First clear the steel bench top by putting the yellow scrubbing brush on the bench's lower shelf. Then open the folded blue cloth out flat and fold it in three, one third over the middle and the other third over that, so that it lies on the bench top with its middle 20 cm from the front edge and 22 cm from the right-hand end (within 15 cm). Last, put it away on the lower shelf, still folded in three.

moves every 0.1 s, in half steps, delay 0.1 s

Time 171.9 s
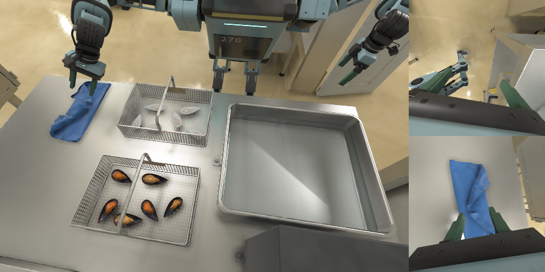C558 R388628382454584473411455512060e405585474 L643641412479598507466500406110e686575477

R470466532513506470500
R470466532513506468513
R470466532513506468500
R468466532513506470514
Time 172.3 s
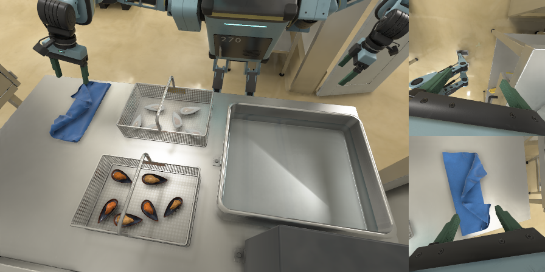C558 R382621389475595482404476512086e406583474 L643641412479598507466500406110e686575477

R468466532513506470500
R473468531511504472500
R483478519506502483500
R492492506503502495500
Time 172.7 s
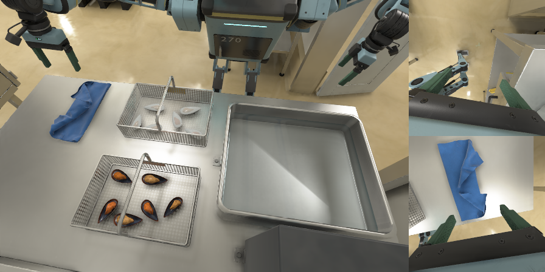C558 R375613397498600492401500514100e408579468 L643641412479598507466500406110e686575477

hold
hold
R489524475493510505487
R478546452486522507475
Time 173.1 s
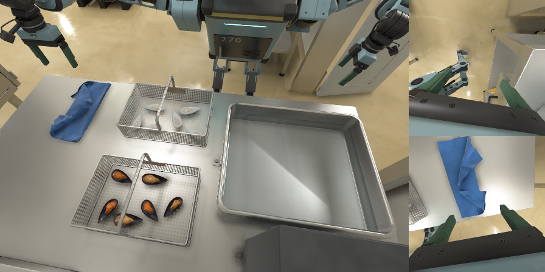C558 R375612397499600493401500515100e408578468 L643641412479598507466500406110e686575477

R472558444484526509500
R470556442482526508480
R470556444482528508500
R470554444482528508488
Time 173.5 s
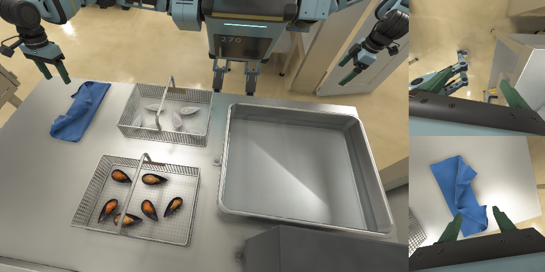C558 R370623386492598483405498532063e408581464 L643641412479598507466500406110e686575477

R470556442482526508500
R470554442482526508487
R470554444482526508500
R471552446482524508496
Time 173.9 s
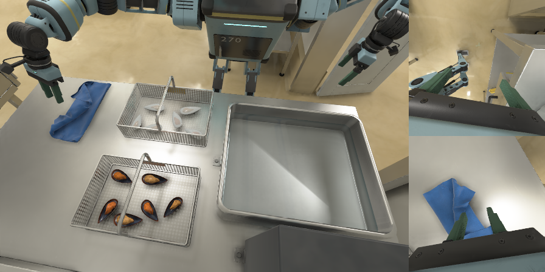C558 R363636372481594472415498552038e410586454 L643641412479598507466500406110e686575477

R478548460486520507500
R487542475491512504500
R494538488493506503500
R497532495
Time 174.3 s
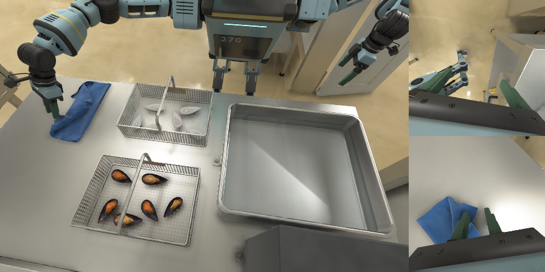C558 R359646365474591467422500562034e411590450 L643641412479598507466500406110e686575477

R498518500
hold
hold
R502502498502500500494
